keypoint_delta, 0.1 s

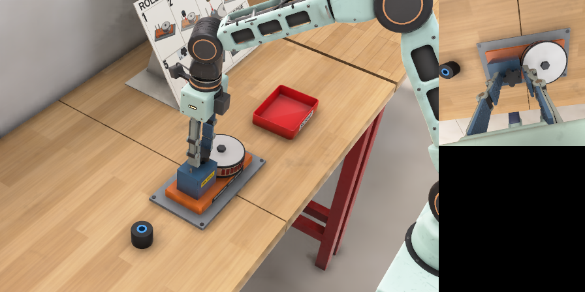R 19 902 971, 0 100 1, 46 -1 89, 45. Base. Camera 1890, 4 67 74, 100 -7 0

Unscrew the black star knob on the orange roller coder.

R500503499504500503500500495 B500500500
